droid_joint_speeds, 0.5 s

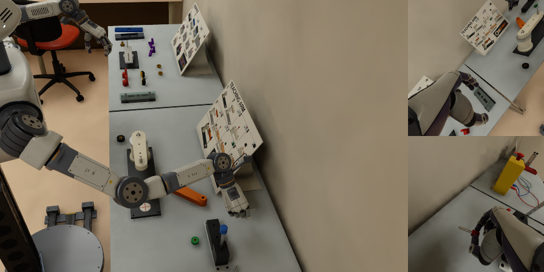R joints 49 28 -34 52 2 -83 111, 695 -471 50, 32 -4 -95, -12 -99 0, 3, tips 18 34 106, 18 58 108, 6 45 64, -10 42 58, -22 41 53. L joints 89 98 -77 116 107 -66 -18, 422 410 305, 0 0 -100, -82 58 0, 65, tips 15 -7 125, 24 -87 126, 7 -87 126, -10 -41 66, -22 -39 60. Torso joints 731. Base. Camera 146 -1116 1119, 37 66 -65, 90 -44 6

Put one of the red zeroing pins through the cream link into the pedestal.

[0.07, 0.19, 0.00, 0.30, 0.29, -0.08, -0.78, 1.00, 0.000, 0.000, 0.000, 0.000, 0.000, 0.000, 0.000, 0.000, 0.000, 0.000, 0.000, 0.000, 0.000, 0.000, 0.000, 0.00, 0.00, 0.00, 0.00, 0.00, 0.00, 0.00, 0.33, 0.000, 0.000, 0.000, 0.000, 0.000, 0.000, 0.000, 0.000, 0.000, 0.000, 0.000, 0.000, 0.000, 0.000, 0.000, 0.000, 0.000, 0.000, 0.000]
